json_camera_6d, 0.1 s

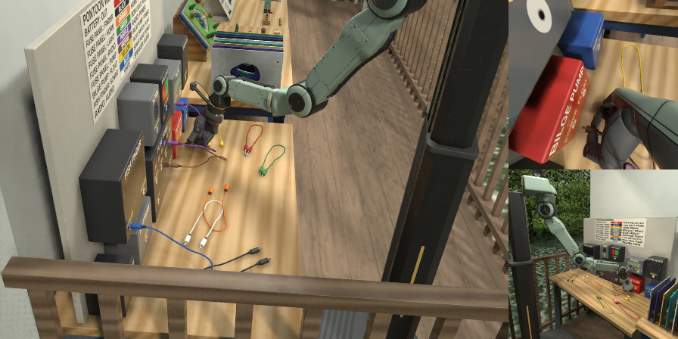R -231 -81 1809, -53 84 -10, 1 13 99, 0, tips 23 41 129, 25 67 131, 8 54 76, -14 51 68. Base. Camera 964, 6 -84 -54
{"arm": {"position": [-0.231, -0.081, 1.809], "rotation": [-0.848, -0.523, 0.082, 0.015, 0.130, 0.991], "gripper": 0.000, "thumb": [0.023, 0.041, 0.129], "index": [0.025, 0.067, 0.131], "middle": [0.008, 0.054, 0.076], "ring": [-0.014, 0.051, 0.068]}, "base": [0.000, 0.000, 0.000]}

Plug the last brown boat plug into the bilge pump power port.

{"arm": {"position": [-0.240, -0.081, 1.810], "rotation": [-0.865, -0.497, 0.075, 0.015, 0.124, 0.992], "gripper": 0.000, "thumb": [0.024, 0.046, 0.127], "index": [0.026, 0.063, 0.128], "middle": [0.008, 0.053, 0.076], "ring": [-0.014, 0.051, 0.067]}, "base": [0.000, 0.000, 0.000]}
